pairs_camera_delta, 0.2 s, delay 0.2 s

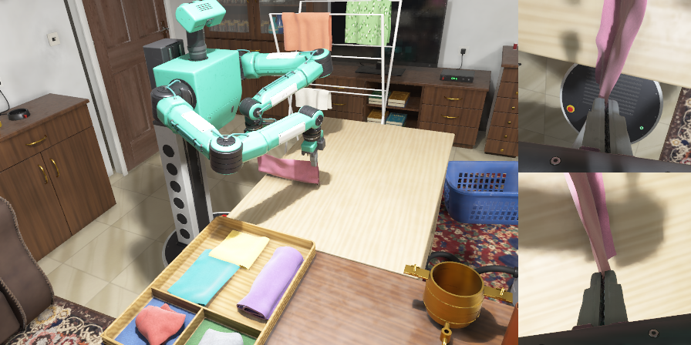R 213 -39 1570, 16 75 64, 44 -63 64, 2. L 2 -83 1669, 15 76 64, -45 63 -64, 2. Base. Camera 1668, -7 -86 -51

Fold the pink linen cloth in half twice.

R: position x=-13 y=+36 z=-11 rotation rx=+6.4 ry=+1.4 rz=-3.2 grip=+1 | L: position x=-12 y=+37 z=-11 rotation rx=+6.0 ry=+1.3 rz=-3.0 grip=-2 | base forward=+0 left=+0 turn_left=+0.0
